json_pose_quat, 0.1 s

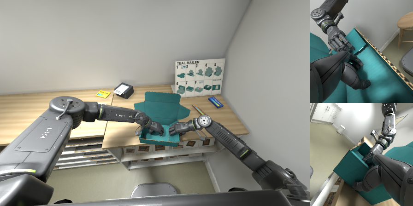R 408 -145 895, 3 29 -96, 7 95 29, 38, tips 13 14 104, 18 65 105, 3 65 105, -10 67 102, -23 63 92. L 428 -27 875, 0 0 -100, 12 99 0, 43, tips 12 -12 104, 17 -69 105, 3 -67 105, -11 -68 102, -23 -70 92. Base. Head -3 48. Camera 131 -6 1510, 67 -3 -74, -5 -100 0
{"right": {"position": [0.408, -0.145, 0.895], "rotation": [0.007, 0.037, 0.989, 0.146], "gripper": 0.038, "thumb": [0.013, 0.014, 0.104], "index": [0.018, 0.065, 0.105], "middle": [0.003, 0.065, 0.105], "ring": [-0.010, 0.067, 0.102], "little": [-0.023, 0.063, 0.092]}, "left": {"position": [0.428, -0.027, 0.875], "rotation": [0.000, 0.060, 0.998, -0.001], "gripper": 0.043, "thumb": [0.012, -0.012, 0.104], "index": [0.017, -0.069, 0.105], "middle": [0.003, -0.067, 0.105], "ring": [-0.011, -0.068, 0.102], "little": [-0.023, -0.070, 0.092]}, "base": [0.000, 0.000, 0.000], "head": [-0.052, 0.837]}

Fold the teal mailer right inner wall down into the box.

{"right": {"position": [0.409, -0.145, 0.894], "gripper": 0.021, "thumb": [0.014, 0.024, 0.103], "index": [0.018, 0.060, 0.104], "middle": [0.003, 0.063, 0.104], "ring": [-0.010, 0.065, 0.102], "little": [-0.023, 0.062, 0.092]}, "left": {"position": [0.428, -0.025, 0.869], "rotation": [-0.001, 0.060, 0.998, -0.001], "thumb": [0.013, -0.012, 0.105], "index": [0.017, -0.067, 0.105]}, "head": [-0.055, 0.837]}
